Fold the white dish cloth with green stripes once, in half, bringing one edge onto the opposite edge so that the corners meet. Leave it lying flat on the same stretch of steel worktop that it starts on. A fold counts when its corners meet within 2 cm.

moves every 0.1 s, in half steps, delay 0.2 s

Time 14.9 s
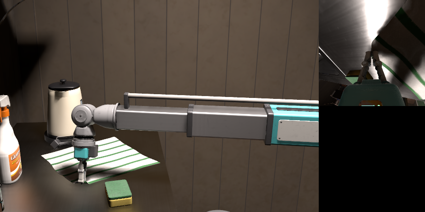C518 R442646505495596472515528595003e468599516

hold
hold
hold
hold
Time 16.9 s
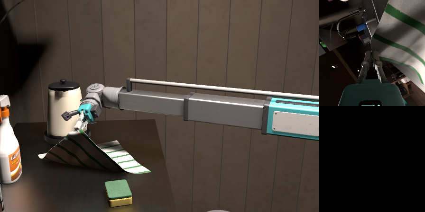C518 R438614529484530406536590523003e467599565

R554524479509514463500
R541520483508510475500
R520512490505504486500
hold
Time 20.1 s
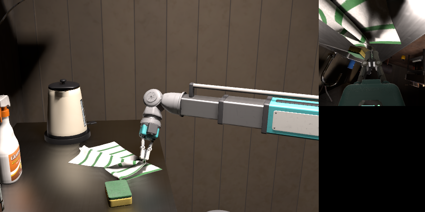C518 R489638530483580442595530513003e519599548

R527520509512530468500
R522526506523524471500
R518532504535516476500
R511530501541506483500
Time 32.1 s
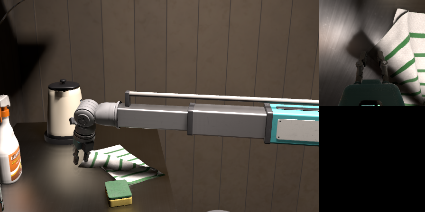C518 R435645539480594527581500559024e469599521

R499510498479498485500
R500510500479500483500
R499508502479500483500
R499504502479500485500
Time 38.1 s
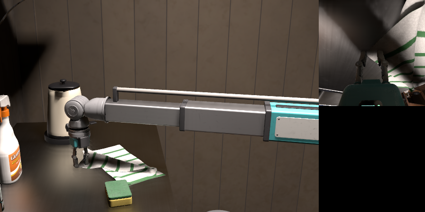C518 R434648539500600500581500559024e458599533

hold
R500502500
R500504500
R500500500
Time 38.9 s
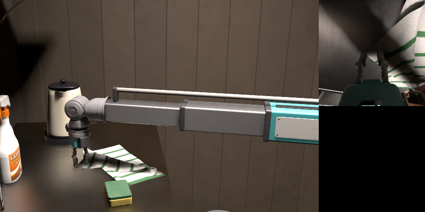C518 R434648539500600500581500559024e458599533

hold
hold
hold
hold
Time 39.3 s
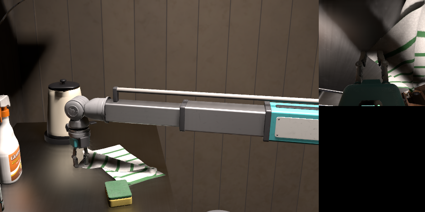C518 R434648539500600500581500559024e458599533

hold
R500500500500500500490
R500500500498500501500
hold
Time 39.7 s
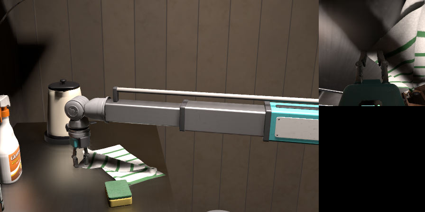C518 R434648539500600500581500559024e458599533

R500502500498500501490
R498502501501500502493
R498502499501500502494
R498500499498500501500
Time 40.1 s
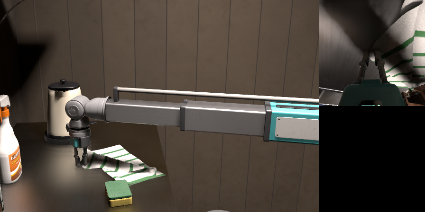C518 R435648539500600499581501559009e459599533

hold
hold
hold
R500500500499500502500
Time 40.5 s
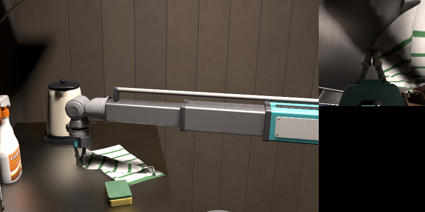C518 R434648539499600499581501559002e459599533

hold
R500500500498500501500
R498500501496500501500
R501500502493500504500
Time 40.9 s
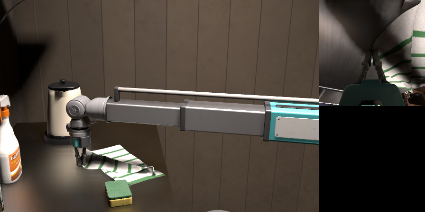C518 R434648539498600498581503559002e459599534

R501498502488500507500
R502494506475500515500
R504488507464500522500
R509478512459500525500
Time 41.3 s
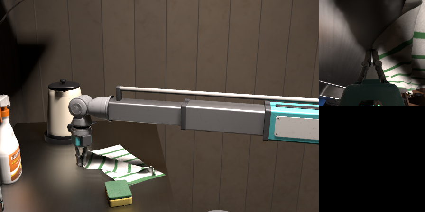C518 R434648539494599490581511558002e461599536

R512470515457500526500
R519462524457500526500
R525456531457500526500
R533456539463500524500
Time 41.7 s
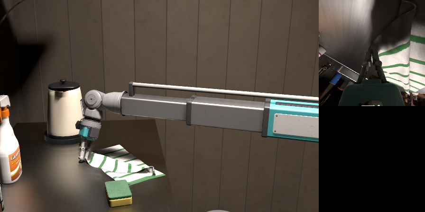C518 R436642542476589461576542550002e470599550

R540460549468500521500
R542470557479498514500
R542482563490498509500
R540496564500494506500
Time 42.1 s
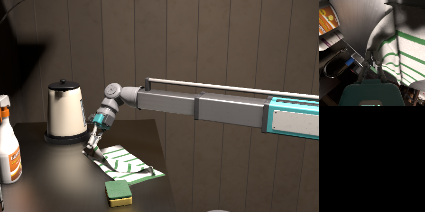C518 R444634552463571440566566536002e483599568

R538508566509490504500
R535522567523486502500
R531532562531484498500
R523530548530484496500
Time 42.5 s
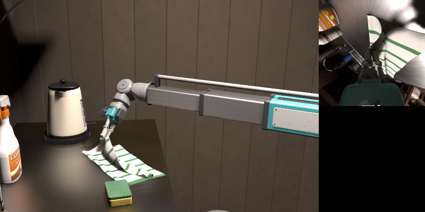C518 R453634566463571440561567542002e492599581

R515524533524486498500
R509512518514492498500
hold
hold
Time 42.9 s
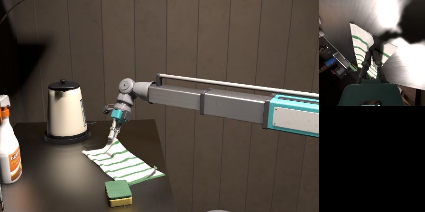C518 R457639576470582451556556560002e493599586

hold
hold
R503502503506492507500
R506506507513482511500
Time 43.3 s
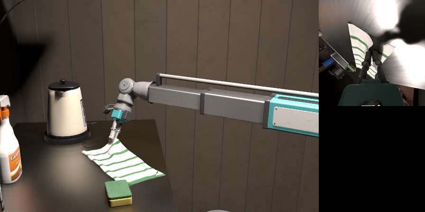C518 R458639576471583452557556561002e493599586

R509510510523474515500
R509514510529470517500
R510514508536472517500
R510514508540476516500
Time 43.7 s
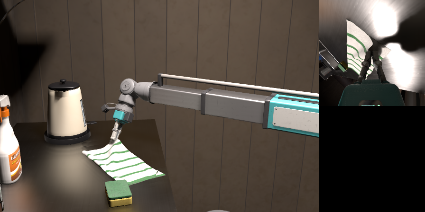C518 R459641578470586458542551575002e495599585

R509512504543482513500
R507512502544486511500
R505512503543488499500
R503514505540492485500
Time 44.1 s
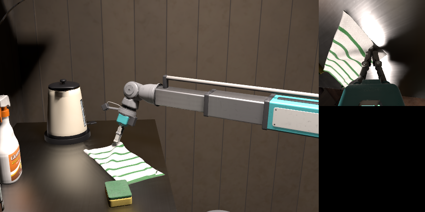C518 R461644579466592480523529593002e499599578

R501512502530496480500
R501508502518500481500
R500504500507500488500
R500502500
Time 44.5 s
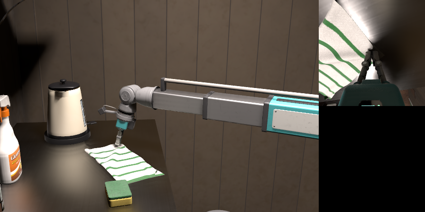C518 R462646580476597502518502598002e497599568

hold
hold
R500500500500500500518
R501500502
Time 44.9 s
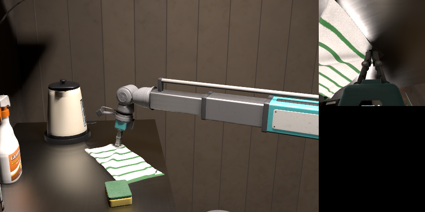C518 R462647580479598504518500598002e494599566

R501500504
R502500508
R502500514
R504500522
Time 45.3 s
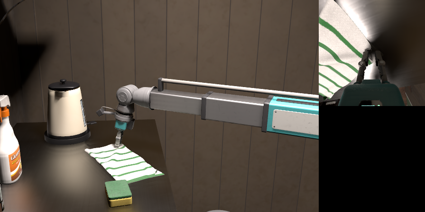C518 R462647580479598504518500598018e494599567

R505500526
R505500528
R505500528501500502500
R505498528502500506500
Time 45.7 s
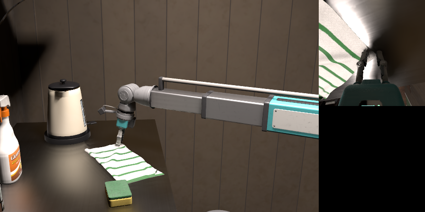C518 R463647585479598504518500598021e495599571

R507496525503500510500
R505494519502500514500
R506482507504500532500
R510470489509502547497
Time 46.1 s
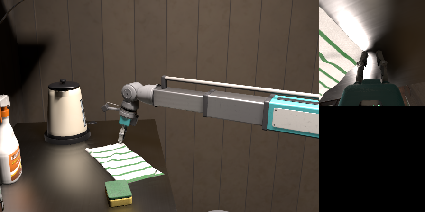C518 R464646591474596505518500598020e498599576

R521466453509502543500
R528470420509502533494
R536478401506504521500
R540484394504504514496
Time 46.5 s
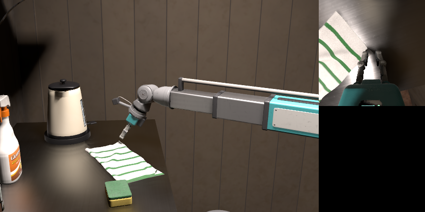C518 R467641585448585510519500598017e512599570

R539490397502504508500
R539494397499504504500
R538498395
R538500395498502499497
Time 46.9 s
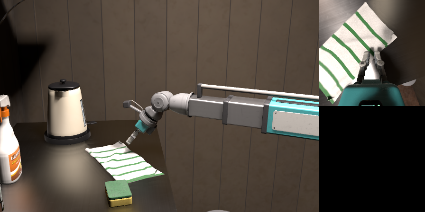C518 R475638562440579514522499597011e526599548

R538504395497504495500
R539508398496504493500
R543516406496502486500
R545522420496502478500
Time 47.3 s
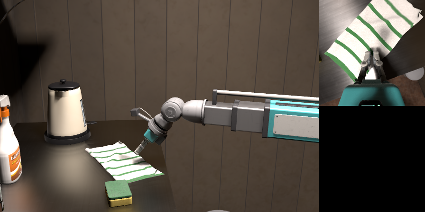C518 R484638539442580515525500597005e535599527

R533524454493502473500
R517520485491500473500
R506512500493498483500
hold
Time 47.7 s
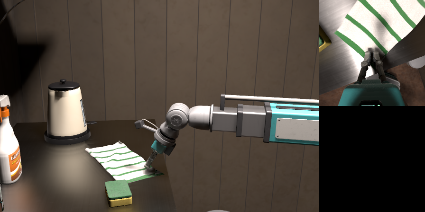C518 R492643525456589512527500596005e539599513

R500502500499500498500
hold
R500502500499500498495
R503508503497494488500
